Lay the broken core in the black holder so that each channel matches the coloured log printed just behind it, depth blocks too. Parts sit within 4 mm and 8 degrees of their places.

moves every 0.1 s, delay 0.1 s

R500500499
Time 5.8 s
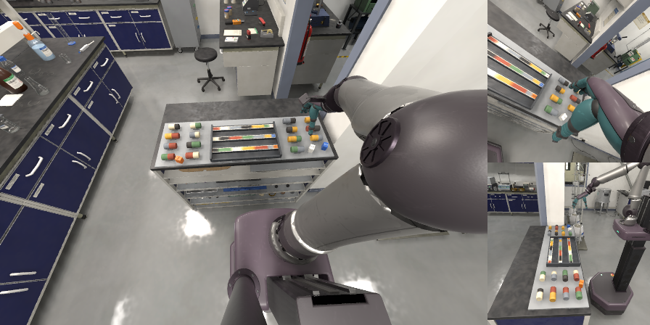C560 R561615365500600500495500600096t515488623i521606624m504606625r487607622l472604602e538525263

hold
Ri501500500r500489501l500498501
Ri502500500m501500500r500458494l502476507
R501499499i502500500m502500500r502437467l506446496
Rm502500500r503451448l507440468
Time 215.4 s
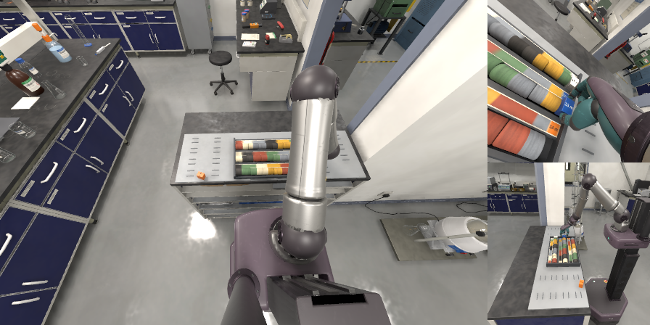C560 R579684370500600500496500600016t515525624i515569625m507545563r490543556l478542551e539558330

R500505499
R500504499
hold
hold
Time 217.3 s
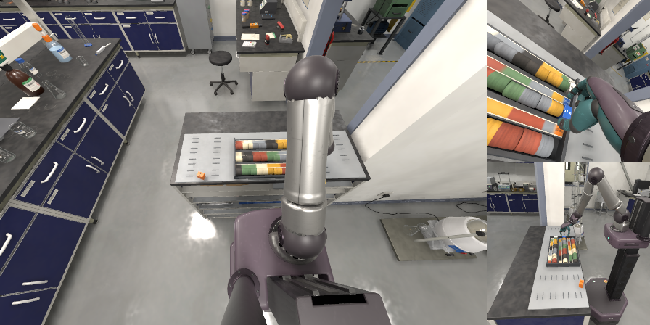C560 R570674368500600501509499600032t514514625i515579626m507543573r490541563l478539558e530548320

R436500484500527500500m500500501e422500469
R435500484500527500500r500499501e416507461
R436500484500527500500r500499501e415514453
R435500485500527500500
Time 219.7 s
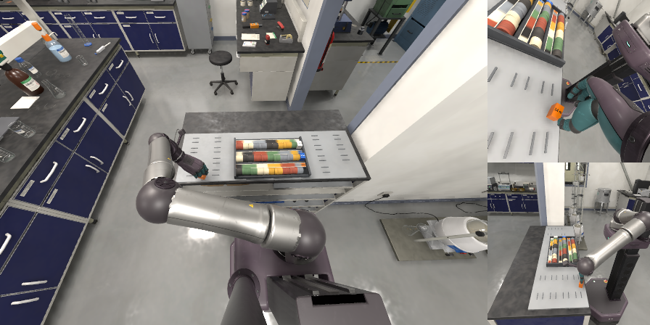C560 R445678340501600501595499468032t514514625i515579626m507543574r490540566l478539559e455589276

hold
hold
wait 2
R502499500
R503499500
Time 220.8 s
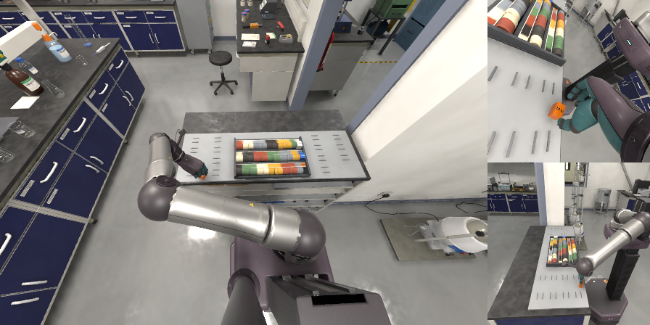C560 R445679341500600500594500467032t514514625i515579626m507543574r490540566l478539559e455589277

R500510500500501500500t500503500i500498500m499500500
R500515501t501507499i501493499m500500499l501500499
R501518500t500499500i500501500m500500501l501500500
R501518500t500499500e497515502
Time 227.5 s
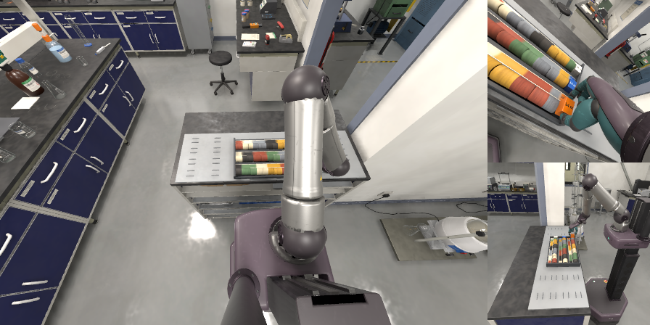C560 R579680349500600500495500600017t514525624i515569625m506545562r490543556l478542551e534557330

R500507499
R500507499
R500506499
R500506499
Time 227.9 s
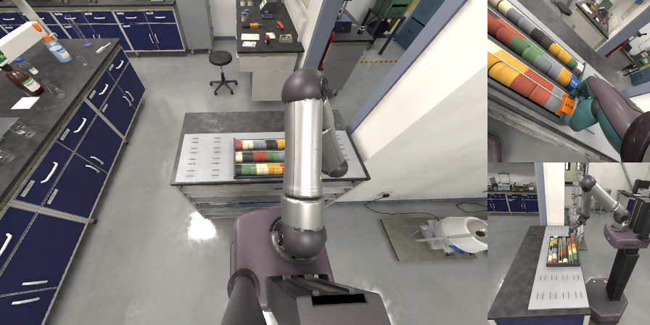C560 R579682349500600500495500600017t514525624i515569625m506545562r490543556l478542551e535560332

R500506499
R500506499
R500506499
R500504499
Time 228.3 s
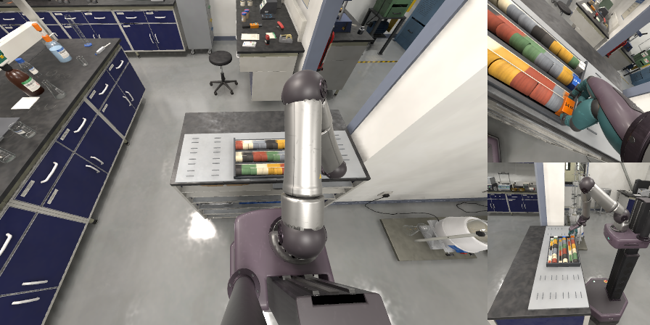C560 R579685349500600500495500600017t514525624i515569625m506545562r490543556l478542551e535562333

R500503499
hold
hold
R500500499
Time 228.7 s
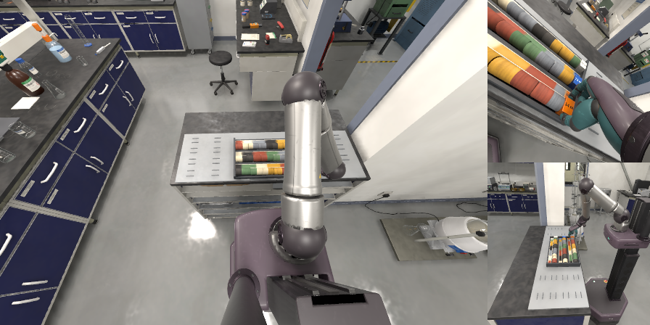C560 R579686349500600500495500600017t514525624i515569625m506545562r490543556l478542551e536563334

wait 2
Rt502528491i505473490
Rt501514497i502486497
Rt500499500i499500500
Rt501498500i499502500
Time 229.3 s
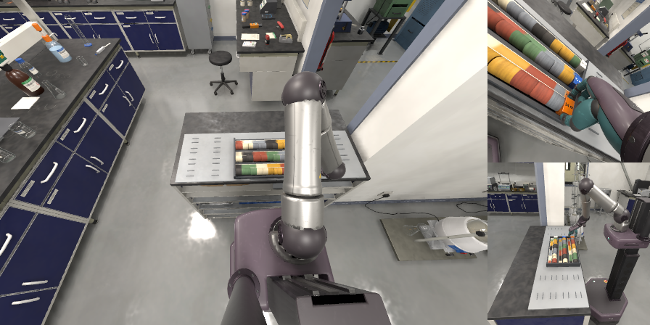C560 R579686349500600500495500600017t514525624i516569625m506545562r490543556l478542551e536563334

Rt501496500i500504500
R501498499t501488500i500511500m500499503r500498502l500499502
R501495499t501487500i500513500m500498507r500499504l500499503
R500487499t500491500i500508500m500498507r500498507l501498506
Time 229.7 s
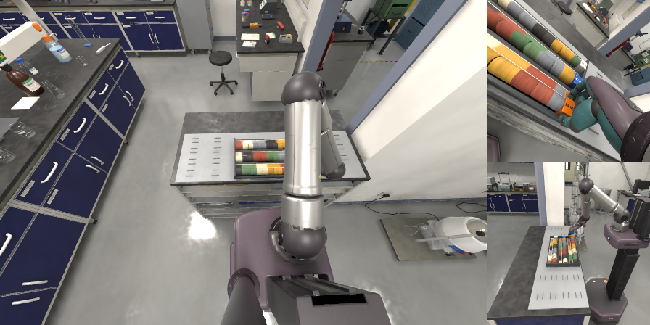C560 R579686349500600500495500600026t514519624i515575625m506545563r490543556l478541551e536563334

R499477496t500497500m500500507l500500504
R497464487m500500505r500500503l500500502
R496454477501501500500r500500502l500500502
R493450465r500500502e489452450
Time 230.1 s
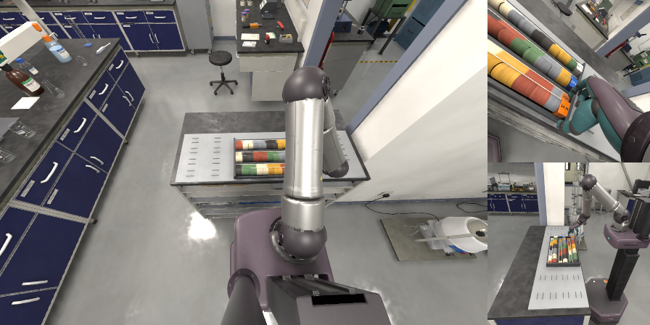C560 R579679348500600500495500600038t515510624i515583625m506543572r490541563l478540556e534556329

R491450458r500499503e488451441
R490451455l501500501
R490452457m500500501
R493458467499501501500
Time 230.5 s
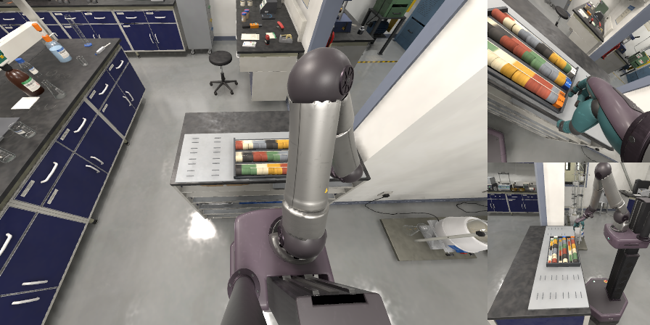C560 R576661335500600501496499600038t515510624i515583625m506543574r490540566l478540558e531539309

R496467479l500499501
R499479490
R500488496
hold
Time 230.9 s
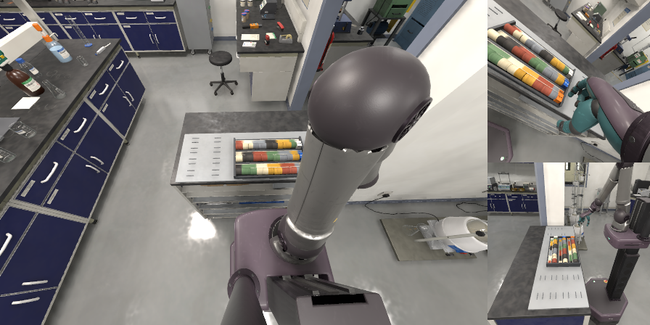C560 R574649326499600501497499600038t515510624i515583625m506543574r490540566l479539559e530527281

R501498500
hold
hold
hold
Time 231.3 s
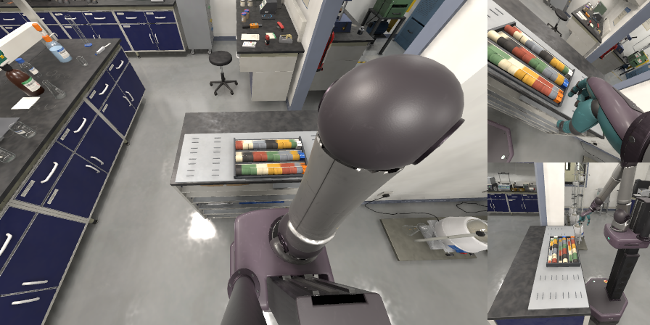C560 R574648326499600500497500600038t515510624i515583625m506543574r490540566l478539559e531526277

hold
hold
hold
hold
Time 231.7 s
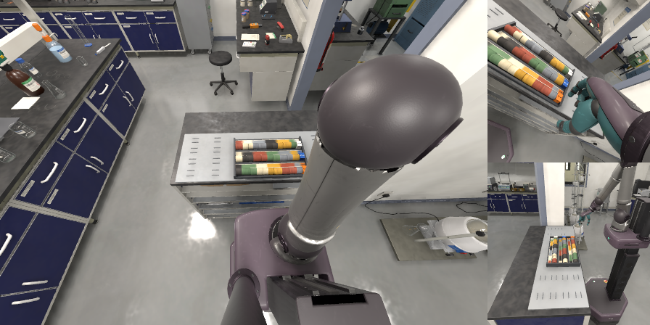C560 R574648326499600500496500600038t515510624i515583625m506543574r490540566l478539559e531526277

hold
hold
hold
hold
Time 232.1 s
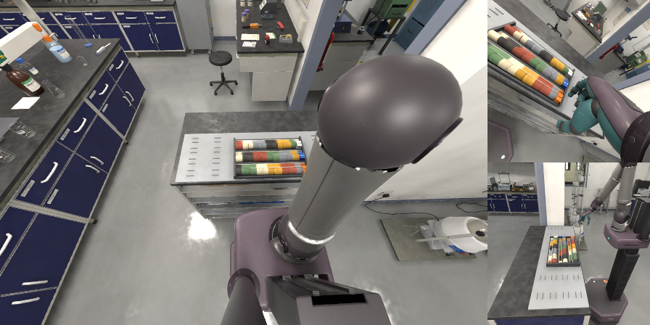C560 R574648326499600500496500600038t515510624i515583625m506543574r490540566l478539559e531526277

done
